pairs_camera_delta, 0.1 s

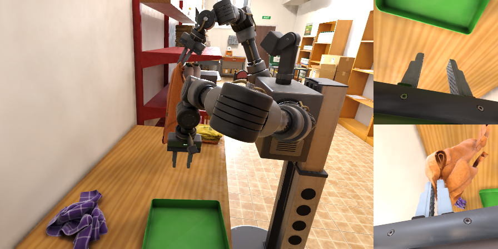R -26 -281 1018, -53 77 36, 82 57 1, 7. L -19 140 797, -11 84 54, -99 -7 -9, 40. Base. Camera 1414, 4 -93 -36

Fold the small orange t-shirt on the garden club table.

R: position x=+10 y=+2 z=-3 rotation rx=-0.3 ry=+0.7 rz=-1.9 grip=+1 | base forward=+0 left=+0 turn_left=+0.0
